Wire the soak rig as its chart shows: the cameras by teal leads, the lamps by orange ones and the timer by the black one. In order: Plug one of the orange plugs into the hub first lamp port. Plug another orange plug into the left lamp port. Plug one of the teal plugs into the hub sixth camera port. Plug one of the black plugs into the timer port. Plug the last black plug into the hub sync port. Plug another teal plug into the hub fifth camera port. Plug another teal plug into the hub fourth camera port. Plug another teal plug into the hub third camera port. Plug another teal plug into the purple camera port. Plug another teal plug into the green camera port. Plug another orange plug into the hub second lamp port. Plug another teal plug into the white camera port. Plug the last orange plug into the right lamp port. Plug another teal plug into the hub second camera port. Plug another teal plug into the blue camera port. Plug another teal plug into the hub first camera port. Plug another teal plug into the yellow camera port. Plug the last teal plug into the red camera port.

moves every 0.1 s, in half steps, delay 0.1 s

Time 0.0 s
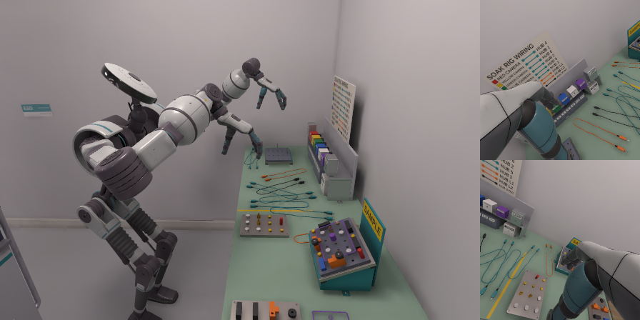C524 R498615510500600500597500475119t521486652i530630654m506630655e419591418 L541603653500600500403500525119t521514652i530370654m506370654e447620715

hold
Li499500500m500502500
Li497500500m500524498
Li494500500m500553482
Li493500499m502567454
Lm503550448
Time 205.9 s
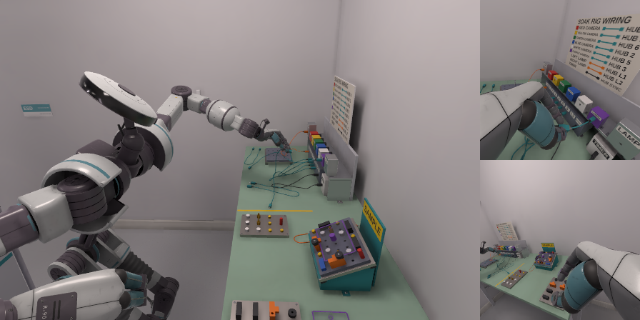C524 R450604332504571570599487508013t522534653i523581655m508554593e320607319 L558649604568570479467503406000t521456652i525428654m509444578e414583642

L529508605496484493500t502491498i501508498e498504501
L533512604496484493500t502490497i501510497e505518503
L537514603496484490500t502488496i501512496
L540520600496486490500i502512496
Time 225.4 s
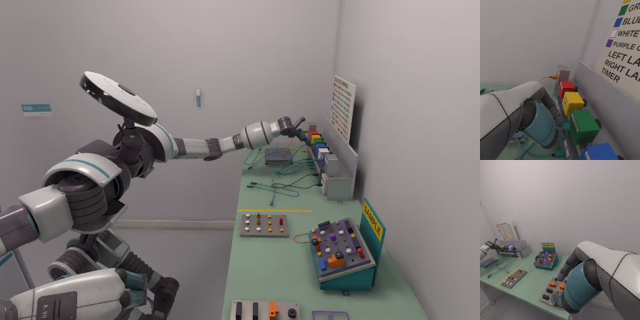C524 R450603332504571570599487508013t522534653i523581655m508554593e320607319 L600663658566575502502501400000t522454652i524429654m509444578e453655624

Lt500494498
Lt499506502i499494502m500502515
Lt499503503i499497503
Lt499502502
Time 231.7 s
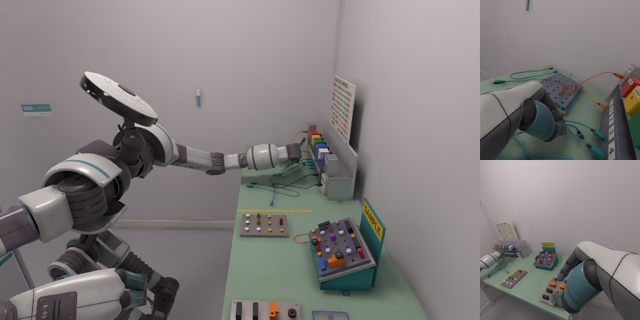C524 R450603332504571570599487508013t522534653i523581655m508554593e320607319 L581689652555568548568496427000t522449654i526434655m509446582e459671611

L504468505
L500466503m500498499
L497466503m500499499
L496466501
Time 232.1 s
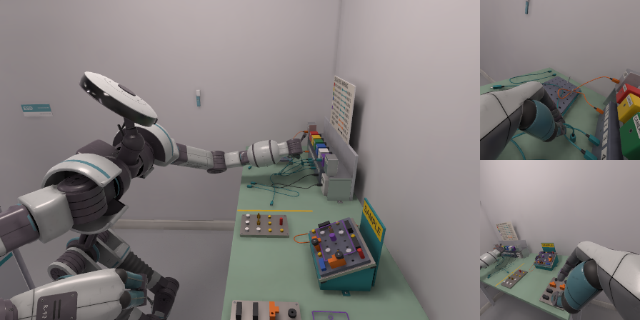C524 R450604332504571570599487508013t522534653i523581655m508554593e320607319 L581683653555569548568496427000t522449654i526434655m509445579e460669611

L497466500
L497468500
L498468501e502484509
L498468501
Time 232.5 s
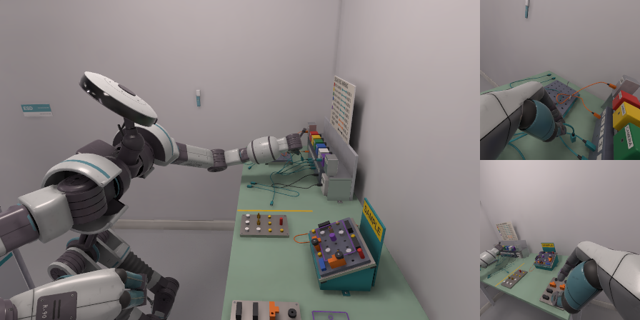C524 R450603332504571570599487508013t522534653i523581655m508554593e320607319 L581676653555568548568496427000t522449654i526434655m509444578e460667612

L498466501
L497466500
L492470499
L482482500
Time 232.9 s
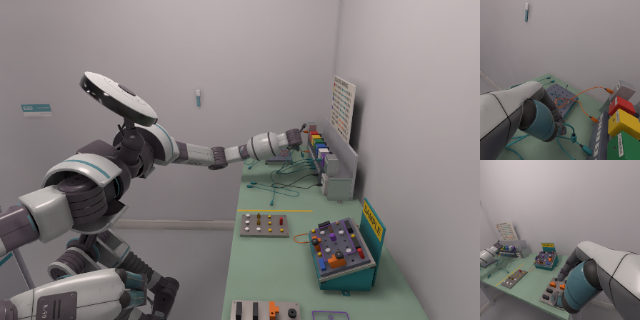C524 R450603332504571570599487508013t522534653i523581655m508554593e320607319 L580669653555568548568495427000t522449654i526434655m509444578e461664613

L473492500
L472494498
L473494500
L475494498e476494518
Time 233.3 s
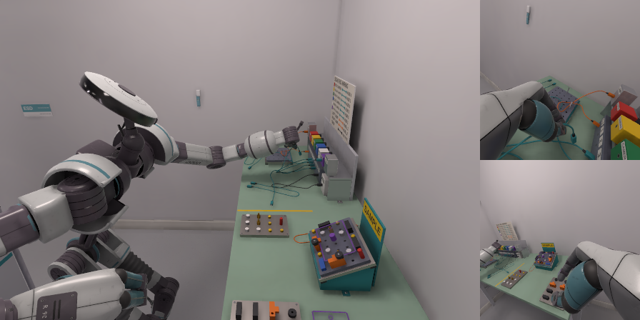C524 R450603332504571570599487508013t522534653i523581655m508554593e320607319 L576666653555568548568495427000t522449654i526434655m509444578e457664616

L472494498
L472494498
L472498498
L472502498
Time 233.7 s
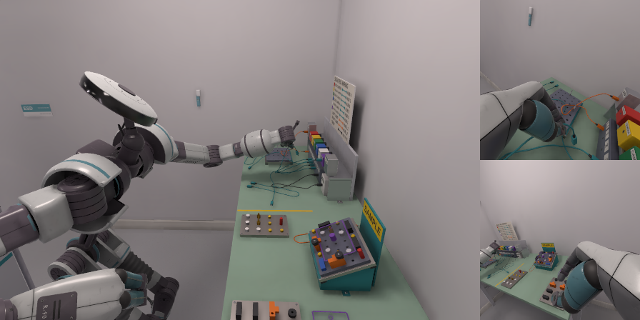C524 R450603332504571570599487508013t522534653i523581655m508554593e320607319 L571665653555568548568495427000t522449654i526434655m509444578e452664620

L469506498
L468508497
L468508497
L468508497e471498518
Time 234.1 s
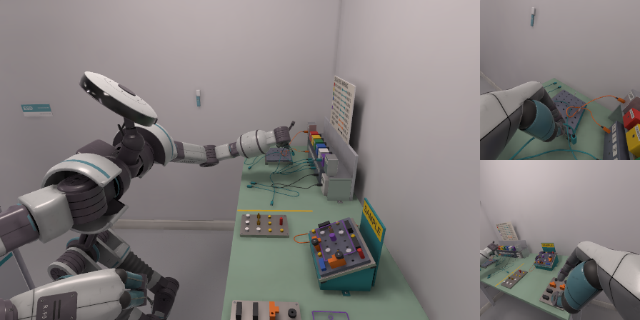C524 R450604332504571570599487508013t522534653i523581655m508554593e320607319 L564666652555568548568495427000t522449654i526434655m509444578e447664622

L475506498
hold
hold
hold
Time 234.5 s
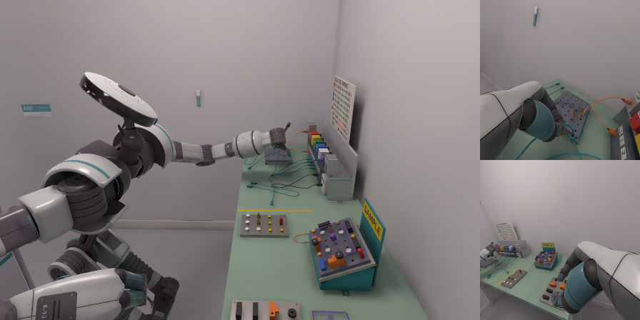C524 R449603332504571570599487508013t522534653i523581655m508554593e320607319 L559667651555568548568495427000t522449654i526434655m509444578e442664625

hold
hold
L486502499
L475506498
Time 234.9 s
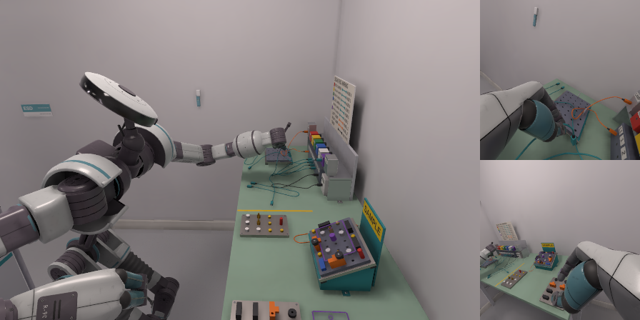C524 R450603332504571570599487508013t522534653i523581655m508554593e320607319 L559667651555568548568495427000t522449654i526434655m509444578e442664625

L468508497
L468510497
L469516495
L472524493e471504509
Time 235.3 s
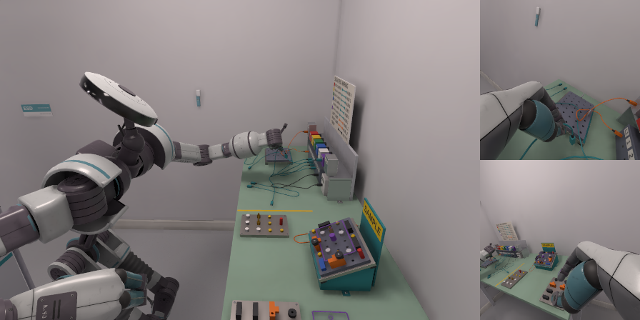C524 R450603332504571570599487508013t522534653i523581655m508554593e320607319 L553669651555568548568495427000t522449654i526434655m509444578e437665627

L474528491e471506507
L472528490e471506507
L472528493
L474528491
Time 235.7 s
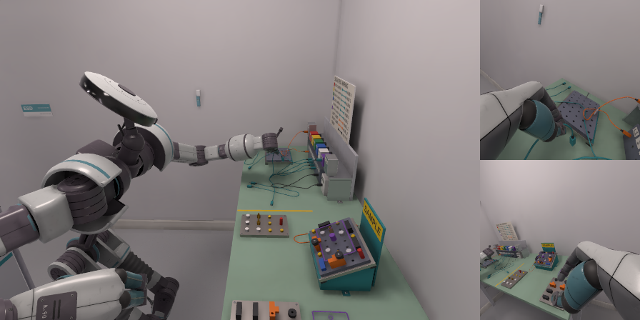C524 R450603332504571570599487508013t522534653i523581655m508554593e320607319 L548674649555568548568495427000t522449654i526434655m509444578e431666628

L474528491
L472528490
L471530491
L474528491
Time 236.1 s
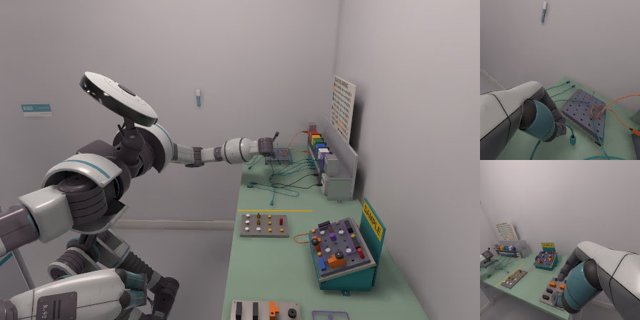C524 R450603332504571570599487508013t522534653i523581655m508554593e320607319 L542679647555568548568495427000t522449654i526434655m509444578e425669629

L476528491e476506503
L479528492
L481530490
L482530489
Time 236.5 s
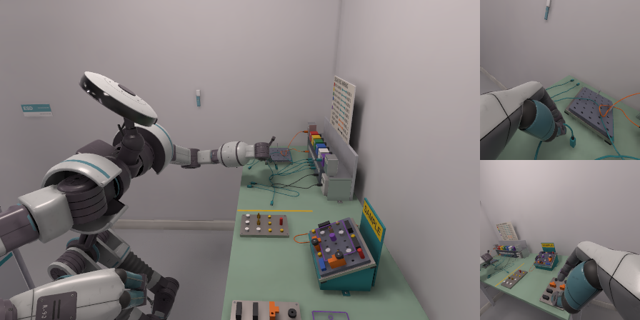C524 R450603332504571570599487508013t522534653i523581655m508554593e320607319 L537685645555568548568495427000t522449654i526434655m509444578e420670629

L481530490
L481530490
L481530490e479526489
L482528492e480542477
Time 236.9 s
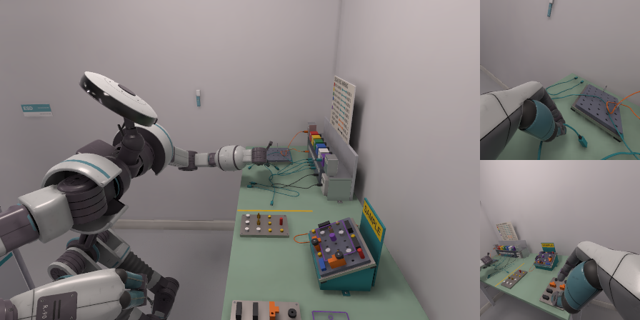C524 R450604332504571570599487508013t522534653i523581655m508554593e320607319 L533691643555569548568495427000t522449654i526434655m509444578e416674628

L485526492e482546473
L488522492e484538476
L489520494e486532478
L489520494e486532478
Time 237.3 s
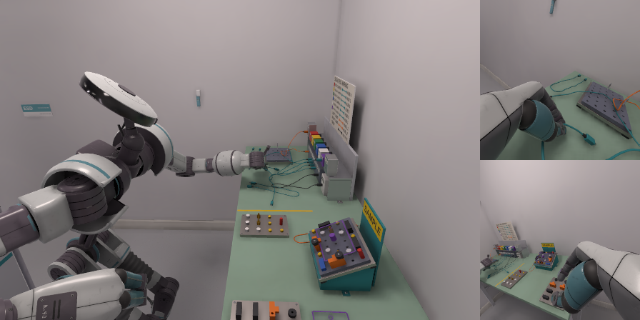C524 R450603332504571570599487508013t522534653i523581655m508554593e320607319 L530696641555569547568495427000t522449654i526434655m509444578e413682623

L489522494e487530479
L489520494i502515495e487530479
L493510495t500492497i500508497m500500503e491526481
L497498497t500506499i499495499m500500507e497522481
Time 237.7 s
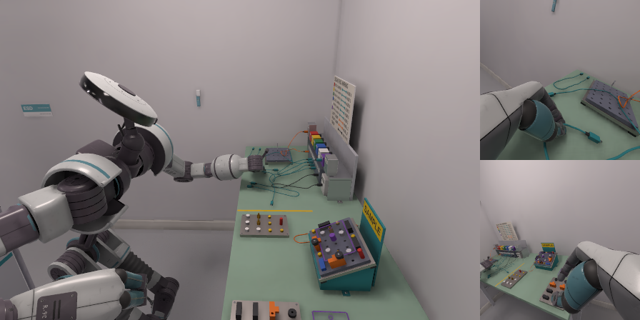C524 R450604332504571570599487508013t522534653i523581655m508554593e320607319 L528701640555569547568495427000t522449654i526434655m509444578e410688619

L500492500t499515500i497485500m500501513e501518483
L500492500t500517500i498484500e502518485
L500486500m500501508
L500472500t500505500i500496500m500500503
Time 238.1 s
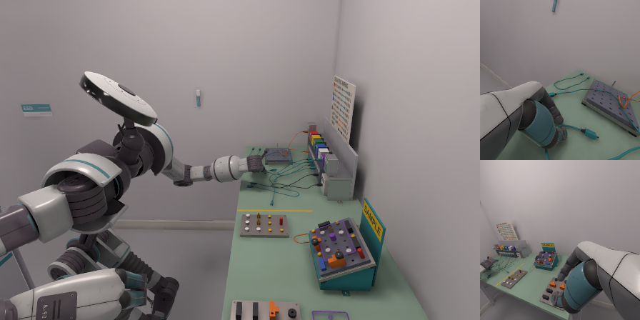C524 R450604332504571570599487508013t522534653i523581655m508554593e320607319 L527700640555569547568495427006t521460653i523422655m509446590e410692615

L500456500
L500448500e514494501
L500450500e520530469
L500460500e522552446
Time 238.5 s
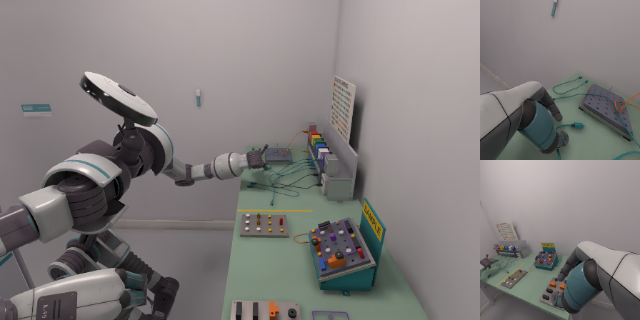C524 R450603332504571570599487508013t522534653i523581655m508554593e320607319 L527692640555569547568495427013t521465653i523418655m509446593e412691616

L500480500e515540457
hold
hold
hold
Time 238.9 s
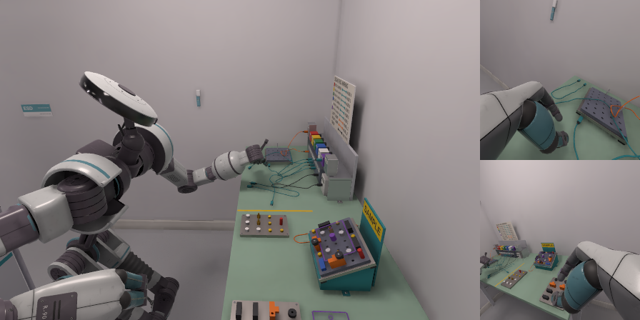C524 R450604332504571570599487508013t522534653i523581655m508554593e320607319 L527686640555569547568495427013t521465653i523418655m509446593e415698608

hold
B499501500
B495505501
B490512503
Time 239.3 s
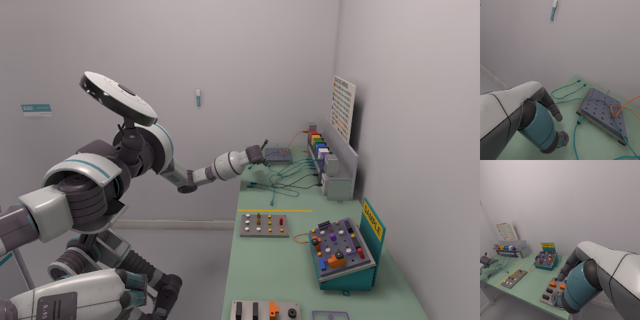C524 R450604332504571570599487508013t522534653i523581655m508554593e320607320 L527687640555569548568496427013t521465653i523418655m509446593e415698609

B484518504
L497502505 B479524505
B475529506
B471533507
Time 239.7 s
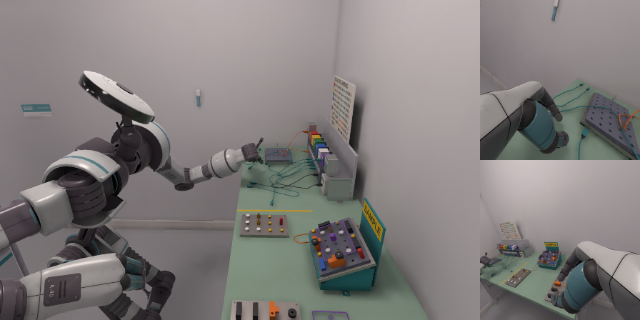C524 R446604341503571570599487509013t522534653i523581655m508554593e317607326 L519687650554569548569496428013t521465653i523418655m509446593e409698616

B469535508
B467537508
B467538508
B467537508
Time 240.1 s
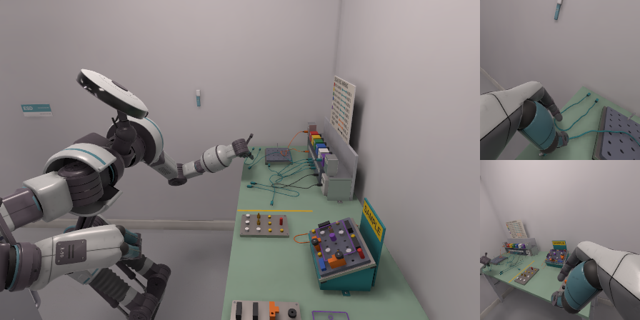C524 R438604359501571570598487512013t522534653i523581655m508554593e310607341 L505687670553569549571495430013t521465653i523418655m509446593e396698632

B468536508
B471533508
B474529507
B478524505
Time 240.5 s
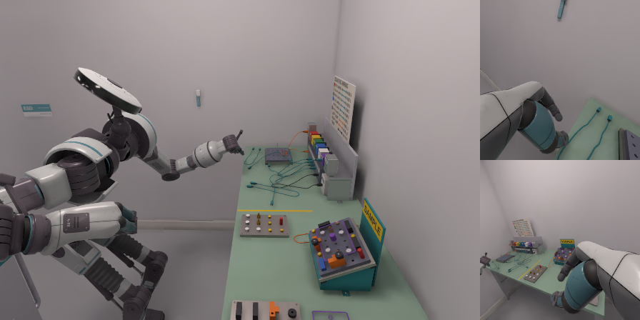C524 R430603377500571570598487514013t522534653i523581655m508554593e302607356 L490687689553569550572495431013t521465653i523418655m509446593e381698649

B483520504
B488514503
B494507502
hold
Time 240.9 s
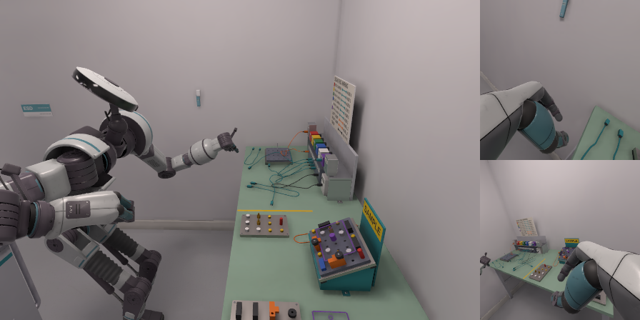C524 R425603386499571570598487515013t522534653i523581655m508554593e297607364 L482687698552569551573495432013t521465653i523418655m509446593e373698659

hold
hold
hold
hold
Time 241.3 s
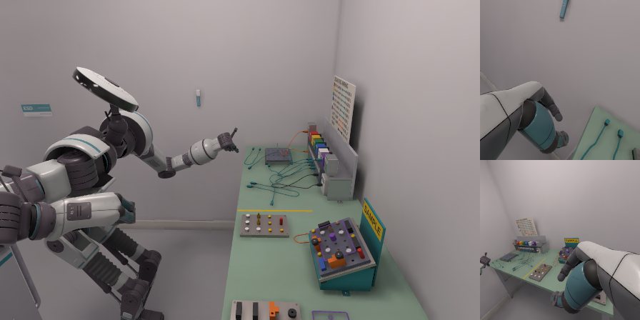C524 R426604385499571570598487515013t522534653i523581655m508554593e297607365 L482686698552569551573496432013t521465653i523418655m509446593e373698659

L506490498499498498500e535546440
L512480489497494500500e572580386
L517478480496492501500e590574378
L520472477496488501500e601548387
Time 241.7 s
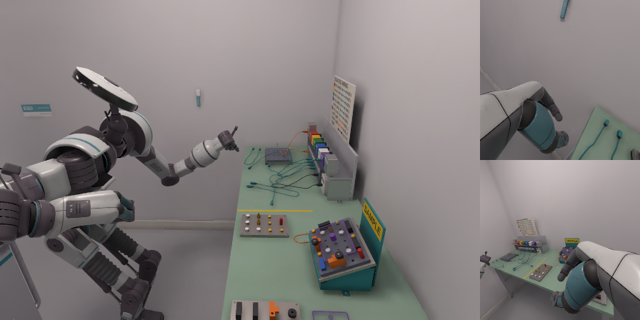C524 R425603386499571570598487515013t522534653i523581655m508554593e297607365 L483684697551570551575494434013t521465653i523418655m509446593e379706649

L527464473493484501500e626532371
L535456467490482501500e650514355
L542452457490480501500e657492354
L551452449487478501500e658468356
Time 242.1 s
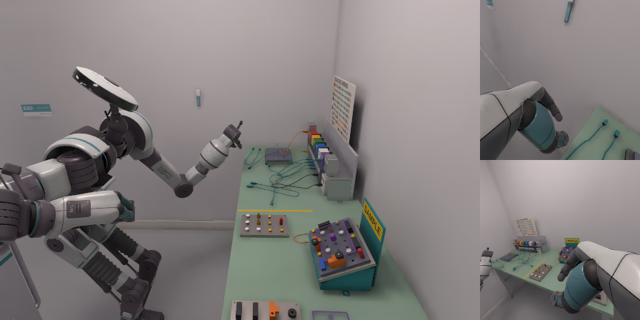C524 R425603386499571570598487515013t522534653i523581655m508554593e297607365 L489677691546573551581490442013t521465653i523418655m509446593e404713624

L559452443486476499500e656444357
L566458436485474498500e645426362
L571466432486472499500e629414368
L577476430489472499500e612408367
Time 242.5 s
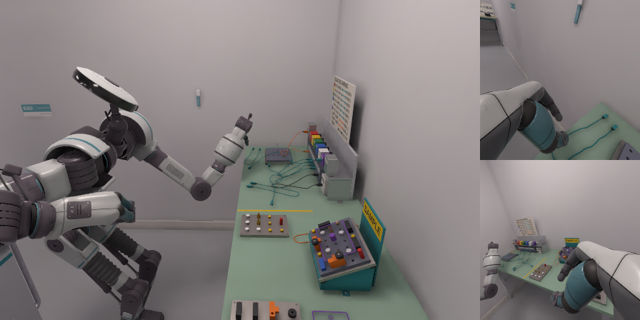C524 R425604386499571570598487515013t522534653i523581655m508554593e297607365 L501668680538578549589483457013t521465653i523418655m509446593e435703596

L581490429494474500500e589410374
L584510429503476500500e555434409
L585528433511478504500e525466459
L579550441518480505500e506492489
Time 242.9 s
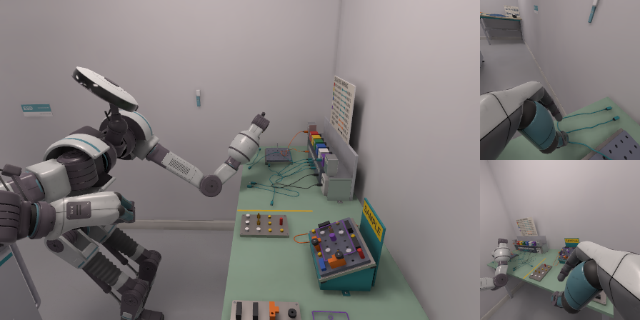C524 R425604385499571570598487515013t522534653i523581655m508554593e297607365 L517667666530579553595482474013t521465653i523418655m509446593e454686573

L572564452522484507500
L565578459524488509500
L556582464522492507500
L543576473515496505500
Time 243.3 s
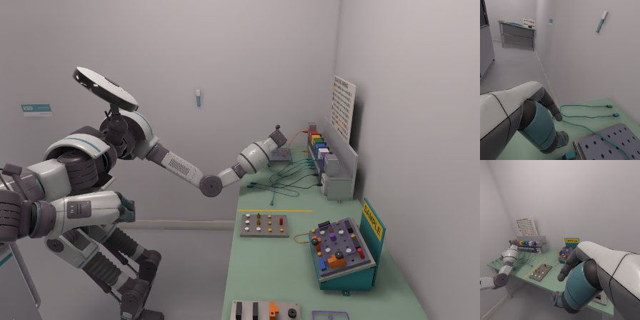C524 R425603386499571570598487515013t522534653i523581655m508554593e297607365 L531680657518571568598492483013t521465653i523418655m509446593e455685571

L529562482511498504500
L518544490
L509530492503500500500
L505512496500500500500
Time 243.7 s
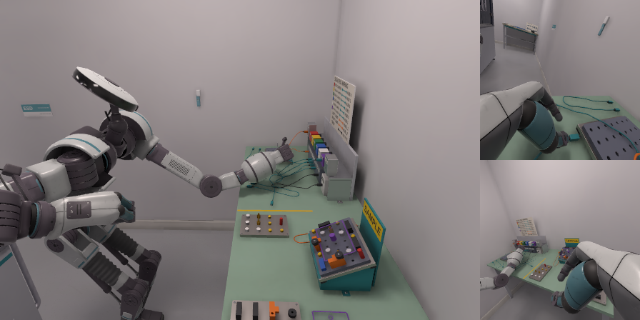C524 R425603386499571570598487515013t522534653i523581655m508554593e297607365 L536691654515566574599496484013t521465653i523418655m509446593e455685571

hold
hold
L500502500
hold
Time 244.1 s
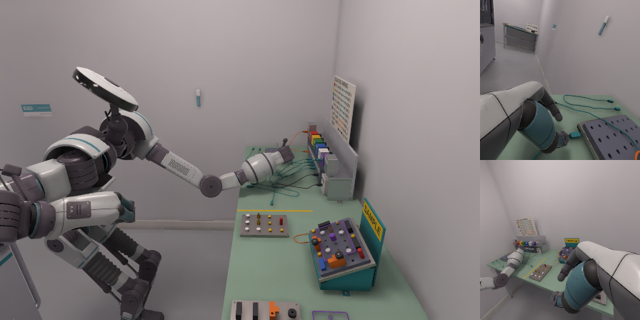C524 R425603386499571570598487515013t522534653i523581655m508554593e297607365 L536692654515566574599496484013t521465653i523418655m509446593e455685571

L503504513
L511510533
L517516549
L517522552
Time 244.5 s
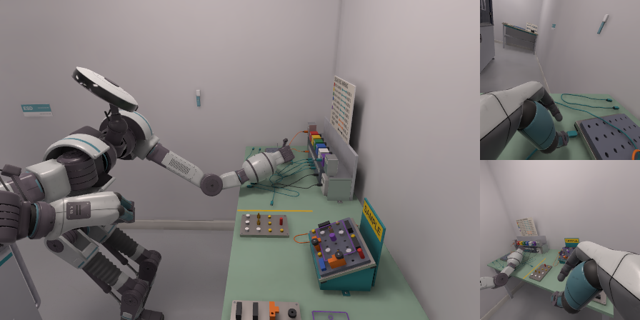C524 R425604385499571570598487515013t522534653i523581655m508554593e297607365 L538694658514566574599496484013t521465653i523418655m509446593e455684573

L512526538499500498500
L506526522
L502526506
L500526500
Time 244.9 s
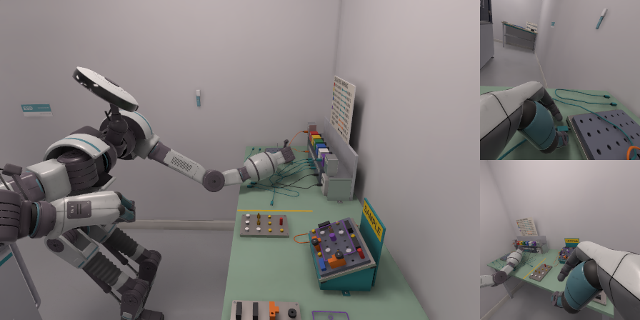C524 R425603386499571570598487515013t522534653i523581655m508554593e297607365 L540699665514566573599496485013t521465653i523418655m509446593e457681579

L500520500
Li499500500
hold
hold
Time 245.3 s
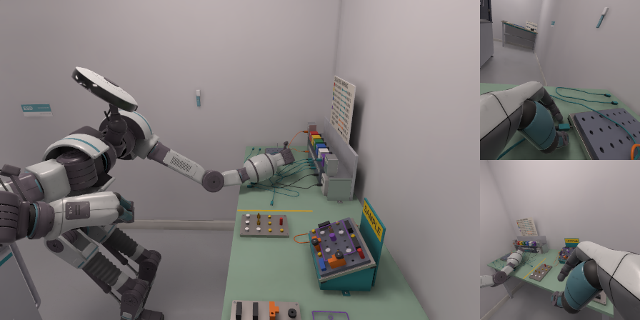C524 R425604385499571570598487515013t522534653i523581655m508554593e297607365 L540701665515566574599496485012t522466653i524419655m509446593e457682579

hold
L501508502t499497500i499501500
L501506502t500494500i500504500
hold
Lt499495500i500505500
Lt499495500i500505500
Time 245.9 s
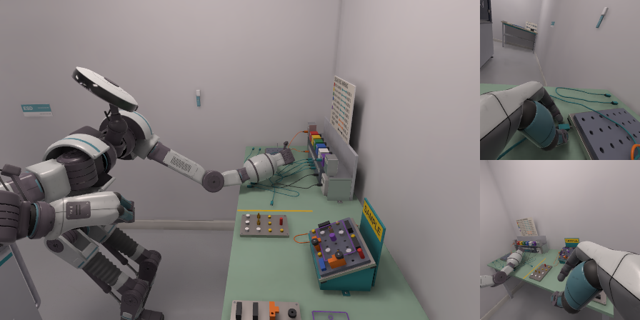C524 R425604385499571570598487515013t522534653i523581655m508554593e297607365 L540701665514566574599496484006t522461653i524422655m509446593e457682579

Lt499495500i500505500
Lt499494500i500505500
Lt498494499i500505500
Lt499496499i501503499
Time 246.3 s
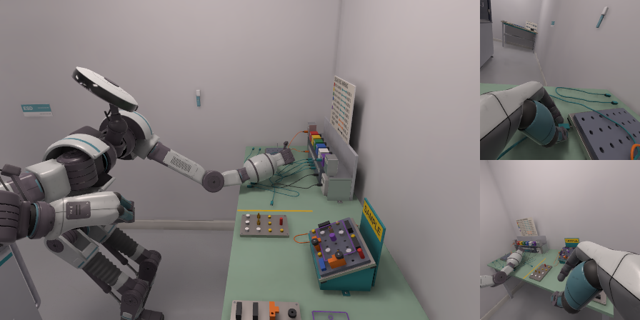C524 R425603385499571570598487515013t522534653i523581655m508554593e297607365 L540701665515566574599495484001t523457654i524426655m509446593e457682579

Lt499492497i501508497m500500497
Lt500487495i502513495m500501496
Lt500486495i502514495
Lt500485495i502514495m500500496
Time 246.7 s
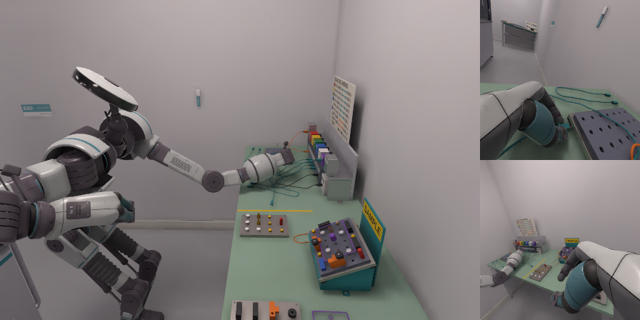C524 R425604385499571570598487515013t522534653i523581655m508554593e297607365 L540701665515566574599495484000t523456653i524427655m509446591e457682579

Lm500500496
Lm500500496
L500502497m500500496
L501498492
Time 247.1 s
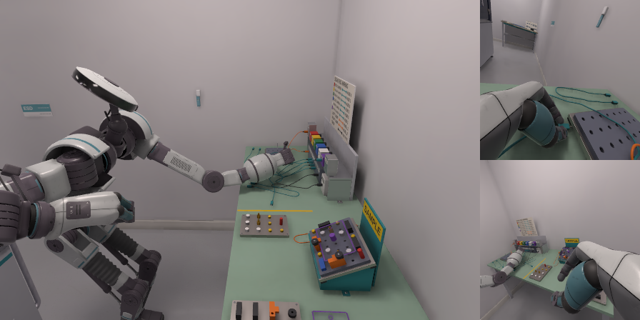C524 R425603385499571570598487515013t522534653i523581655m508554593e297607365 L540701665515566574599495484000t523456653i524428655m509446586e457682579

L500494484m500500496
L500488479t500488496i502512496m500500496
L499470472t500492498i501507498
L498440467500504500500t501494498i501506498m500499498
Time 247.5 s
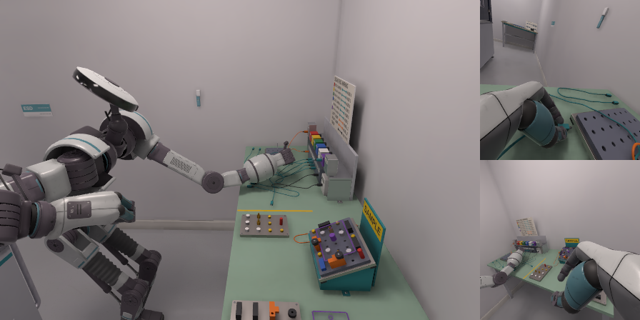C524 R426603386499571570598487515013t522534653i523581655m508554593e297607365 L540699661515566573599495484000t522456653i524428655m509446581e456683577

L502412469500510500500m500498499
L510398475501520502500
L520398483503528500500t501492498i501508498
L524410494503534500500t501490498i501509498
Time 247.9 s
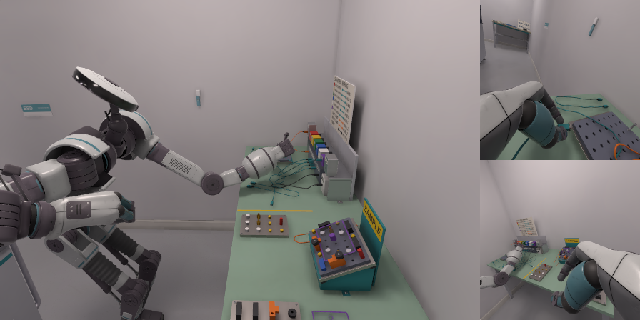C524 R425603386499571570598487515013t522534653i523581655m508554593e297607365 L541682655522566571597496475000t522456653i524427655m509444579e457682573

L529424506503538500500t501489497i501511497
L533438513506540500500t501488496i502512496m500500499
L533450516506542500500t501487496i502514495
L533458519504542499500t502486496
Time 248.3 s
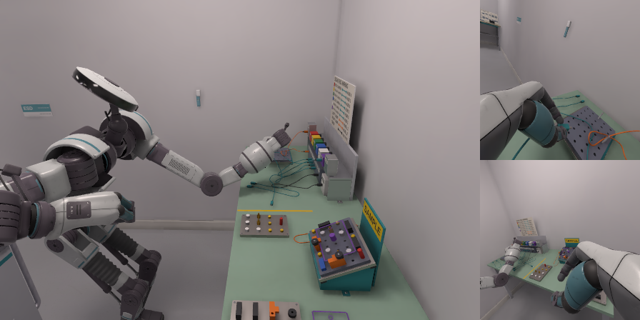C524 R425603386499571570598487515013t522534653i523581655m508554593e297607365 L548667656540565564587497450000t522456653i524428655m509444579e456683572

L533462519503542497500
L533466522503540497500e487518533
L533472522502540499500e482522564
L532476525503542500500e477524592
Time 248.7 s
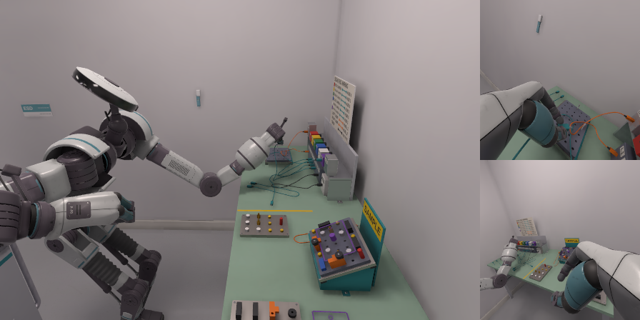C524 R425604385499571570598487515013t522534653i523581655m508554593e297607365 L556659660556564552569497428000t522456653i524428655m509444578e454686576

L533480522502542499500e472522602
L531480518502542499500e474516598
L530484513500544500500e477510574
L531486510500544500500e483506550
